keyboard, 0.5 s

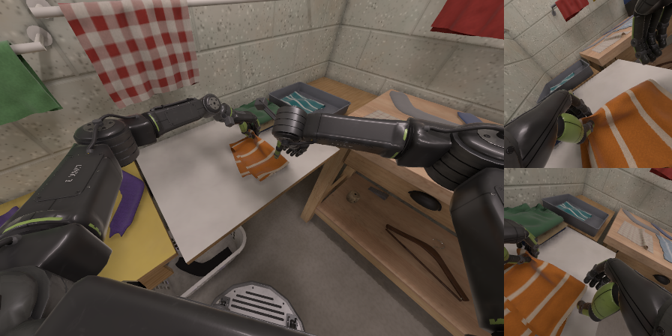R 103 397 429, -22 96 18, 72 4 69, 35, tips 15 22 124, 21 72 125, 4 72 125, -12 72 122, -27 74 109. L 4 440 573, 28 96 4, -82 26 -52, 0, tips 17 -46 121, 20 -61 125, 4 -60 124, -12 -64 121, -27 -59 110. Base. Head 12 48. Camera 495, 0 74 67, 100 0 0

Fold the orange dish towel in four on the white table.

R> d20 r29 w12 i7 q12 j8 z4 thumb 0 -1 0 index 0 1 0 middle 0 2 0 ring 0 1 0 little 0 1 0 L> a17 r46 s18 k1 e4
